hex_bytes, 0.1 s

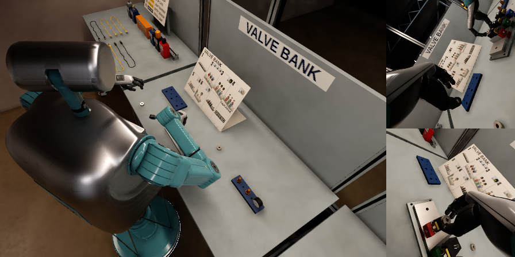R -66 867 680, 0 100 1, 50 -1 87, 23, tips 14 28 125, 24 66 126, 6 65 126. L -307 804 903, 41 84 35, -90 44 0, 35, tips 15 -22 124, 24 -71 125, 7 -72 126. Base. Camera 977, 0 79 61, 100 0 0

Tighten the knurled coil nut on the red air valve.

800800800800800800AD78067ED800800800800800811800800800800800800800A3A800800800800800800800800800800800800
